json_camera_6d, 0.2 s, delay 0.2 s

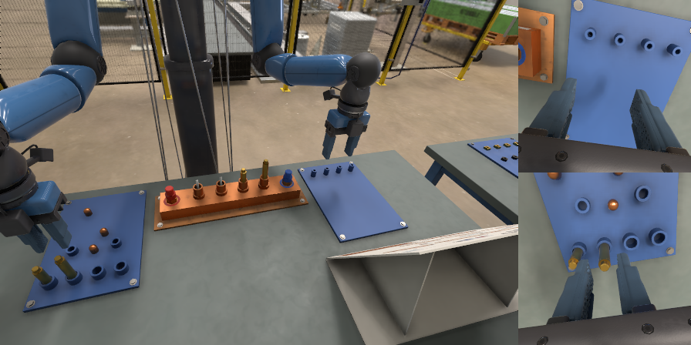R -377 125 470, -5 75 66, 96 -14 23, 28. L 220 -58 722, -5 76 65, 96 -13 23, 60. Base. Camera 539, 5 -76 -65
{"right": {"position": [-0.377, 0.125, 0.470], "rotation": [-0.263, -0.644, 0.719, 0.964, -0.139, 0.228], "gripper": 0.028}, "left": {"position": [0.220, -0.058, 0.722], "rotation": [-0.263, -0.635, 0.726, 0.963, -0.134, 0.232], "gripper": 0.060}, "base": [0.000, 0.000, 0.000]}

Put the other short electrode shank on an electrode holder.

{"right": {"position": [-0.420, 0.165, 0.472], "rotation": [-0.262, -0.641, 0.721, 0.964, -0.135, 0.230], "gripper": 0.028}, "left": {"position": [0.220, -0.058, 0.722], "rotation": [-0.263, -0.636, 0.726, 0.963, -0.134, 0.232], "gripper": 0.060}, "base": [0.000, 0.000, 0.000]}
